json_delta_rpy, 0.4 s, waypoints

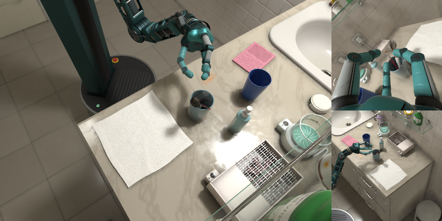R 484 -396 161, 21 -96 -16, -38 7 -92, 34, tips 0 -25 152, 22 13 153, -22 13 152. Camera 448 -810 670, -7 47 -88, 98 18 2

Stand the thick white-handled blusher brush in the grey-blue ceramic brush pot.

{"arm": {"position": {"x": -4.1, "y": 22.7, "z": 25.8}, "rotation": {"roll": 0.0, "pitch": 0.0, "yaw": -0.1}, "thumb": {"thumb_x": 0.0, "thumb_y": 0.4, "thumb_z": -0.3}, "index": {"index_x": 0.0, "index_y": 0.4, "index_z": 0.2}, "middle": {"middle_x": -0.1, "middle_y": -0.2, "middle_z": -0.1}}}
